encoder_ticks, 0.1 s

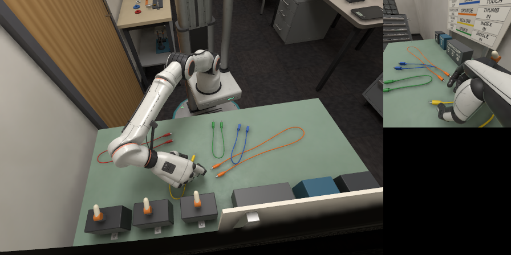R joints 40 50 48 -1 125 -111, 615 -256 41, -32 41 -86, 78 62 1, 32, tips 23 26 172, 24 96 158, 9 62 106, -14 57 94, -30 56 85. Torso joints 287. Base. Camera 927 -283 748, -56 8 -82, 27 96 -9
2505,2620,2593,2041,3475,780,32,23,26,172,24,96,158,9,62,106,-14,57,94,-30,56,85,287,0,0,2048

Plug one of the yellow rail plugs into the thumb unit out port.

2499,2664,2525,1969,3565,707,20,24,37,155,25,91,156,9,62,106,-14,57,94,-29,56,84,287,0,0,2048
